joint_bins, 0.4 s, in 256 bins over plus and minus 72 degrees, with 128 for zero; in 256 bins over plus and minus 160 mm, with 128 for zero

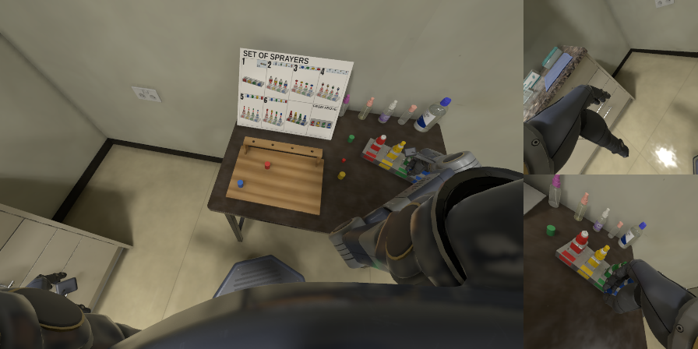R joints 40 17 30 88 10 -69 -31, 331 -590 109, 2 -1 -100, 74 -67 2, 3, tips 15 38 123, 24 55 125, 7 58 125, -10 41 57, -21 41 52. L joints 49 -22 32 130 32 -79 -32, 179 430 164, 0 0 -100, -77 -64 0, 96, tips 15 12 123, 21 -106 124, 4 -106 125, -13 -107 122, -28 -104 102. Torso joints 651. Base. Camera 95 -14 743, 46 -10 -88, -21 -98 0

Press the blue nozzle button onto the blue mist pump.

147 158 128 101 128 121 106 0 127 127 129 128 129 128 128 129 128 128 130 127 128 129 127 128 128 128 128 128 128 128 255 128 128 128 128 128 128 128 128 128 128 128 128 128 128 128 128 128 128 128
